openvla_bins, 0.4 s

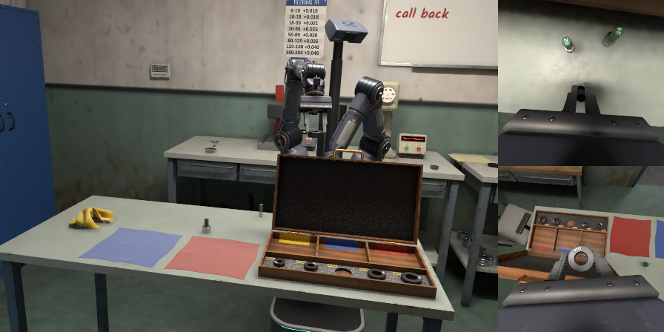R 232 -125 1437, -2 96 -29, -100 -3 -2, 48. L 318 195 1677, -6 100 4, -99 -7 15, 14. Base. Camera 636, 3 -97 -24

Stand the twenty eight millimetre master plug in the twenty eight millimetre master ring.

128 128 128 128 128 128 89 135 83 117 128 128 128 0 128 128 128
